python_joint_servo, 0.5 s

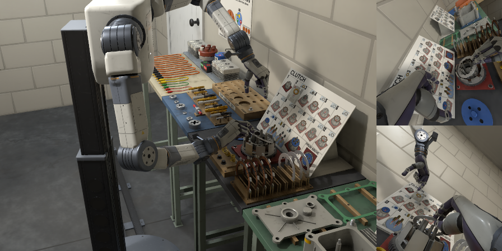R joints 4 19 -56 83 -124 -48 141, 486 1 974, 87 35 -35, 32 12 94, 0, tips 14 41 124, 24 53 126, 6 53 126, -11 43 56, -22 42 51. L joints 97 51 -125 109 59 -27 37, 531 172 1062, 0 0 -100, -76 64 0, 50, tips 15 -2 125, 15 -92 126, 7 -43 74, -10 -41 66, -22 -39 59. Torso joints 899. Base. Camera 291 -1412 1746, -2 89 -46, 100 1 -2
right.servo_j([0.073, 0.336, -0.985, 1.442, -2.169, -0.834, 2.460])
right.gripper.move(0.000)
right.move_thumb(0.014, 0.041, 0.124)
right.move_index(0.024, 0.053, 0.126)
right.move_middle(0.006, 0.053, 0.126)
right.move_ring(-0.011, 0.043, 0.056)
right.move_little(-0.022, 0.042, 0.051)
left.servo_j([1.698, 0.883, -2.187, 1.902, 1.036, -0.471, 0.651])
left.gripper.move(0.050)
left.move_thumb(0.015, -0.002, 0.125)
left.move_index(0.015, -0.092, 0.126)
left.move_middle(0.007, -0.043, 0.074)
left.move_ring(-0.010, -0.041, 0.066)
left.move_little(-0.022, -0.039, 0.059)
torso.move(0.899)
base.move(0.000, 0.000, 0.000)

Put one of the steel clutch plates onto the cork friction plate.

right.servo_j([0.067, 0.330, -0.981, 1.420, -2.136, -0.796, 2.445])
right.move_thumb(0.016, 0.055, 0.119)
right.move_index(0.022, 0.046, 0.122)
right.move_middle(0.005, 0.045, 0.122)
left.gripper.move(0.051)
left.move_middle(0.007, -0.044, 0.073)
left.move_little(-0.021, -0.039, 0.059)
